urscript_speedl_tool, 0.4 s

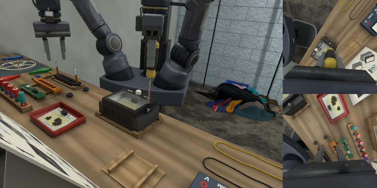R -305 192 689, 0 100 0, -89 0 -46, 39. L 34 141 511, 0 100 0, -13 0 -99, 29. Base. Camera 1163, 2 43 90, 100 -5 0

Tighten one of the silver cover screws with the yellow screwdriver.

speedl(in_tool([0.000, 0.000, 0.000, 0.00, 0.00, 0.00]), a=5) # right
rq_move(164) # right
speedl(in_tool([0.006, -0.002, 0.001, 0.00, -0.01, -2.04]), a=5) # left
rq_move(255) # left
set_base([0.000, 0.000, 0.000])
